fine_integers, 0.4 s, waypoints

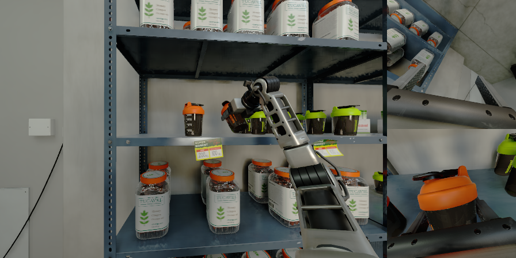R 348 -637 1374, 76 -52 -38, -54 -84 7, 81. L 359 39 1354, 30 -29 -91, 40 90 -15, 110. Camera 99 -69 1320, 65 -76 0, -76 -65 0
34829,-63688,137428,22625,-6059,14749,8063,35920,3933,135398,5275,27058,-3278,10998

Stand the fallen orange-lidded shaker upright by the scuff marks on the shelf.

34549,-63286,138270,19917,-5490,17886,7074,35884,3940,135415,5275,27051,-3271,10998
